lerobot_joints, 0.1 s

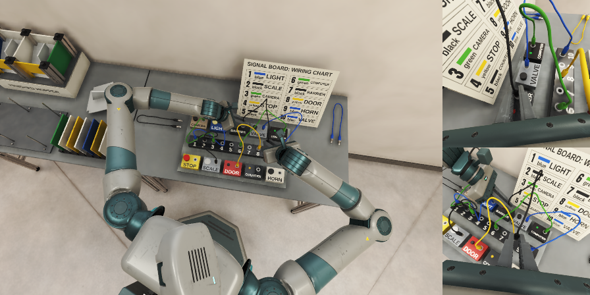R joints 76 35 -66 128 -114 84 -137, 569 -36 205, 41 41 -82, 71 -71 0, 12. L joints 85 46 -98 113 -117 45 -149, 663 117 81, 44 -45 -78, -71 -70 0, 13. Torso joints 715. Base. Camera 150 -53 1157, 30 17 -94, 50 -87 0
{"right_j1.pos": 76.0, "right_j2.pos": 34.7, "right_j3.pos": -65.8, "right_j4.pos": 128.1, "right_j5.pos": -114.4, "right_j6.pos": 84.2, "right_j7.pos": -137.0, "right_grip.pos": 10, "left_j1.pos": 84.6, "left_j2.pos": 46.1, "left_j3.pos": -98.1, "left_j4.pos": 112.5, "left_j5.pos": -117.4, "left_j6.pos": 45.3, "left_j7.pos": -148.8, "left_grip.pos": 10, "t1.pos": 715.3, "forward.pos": 0.0, "left.pos": 0.0, "turn_left.pos": 0.0}

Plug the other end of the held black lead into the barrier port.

{"right_j1.pos": 76.0, "right_j2.pos": 34.7, "right_j3.pos": -65.8, "right_j4.pos": 128.1, "right_j5.pos": -114.4, "right_j6.pos": 84.2, "right_j7.pos": -137.0, "right_grip.pos": 0, "left_j1.pos": 83.9, "left_j2.pos": 45.8, "left_j3.pos": -98.1, "left_j4.pos": 112.2, "left_j5.pos": -118.3, "left_j6.pos": 45.0, "left_j7.pos": -148.6, "left_grip.pos": 0, "t1.pos": 715.3, "forward.pos": 0.0, "left.pos": 0.0, "turn_left.pos": 0.0}
